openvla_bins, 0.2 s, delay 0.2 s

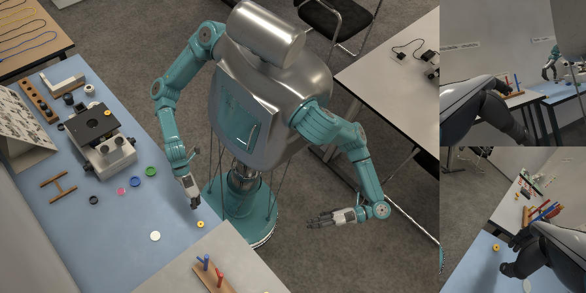R -106 197 1462, -6 54 84, 44 77 -46, 36, tips 15 21 124, 21 72 125, 4 72 125. L 360 268 1428, -76 22 61, 60 -13 79, 96, tips 15 12 123, 21 -106 124, 4 -106 125. Base. Camera 1471, 6 -54 -84

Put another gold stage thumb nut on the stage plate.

133 148 137 128 128 128 97 128 128 128 128 128 128 128 128 128 128 128 128 128 128 128 255 128 128 128 128 128 128 128 128 128 128 128 128
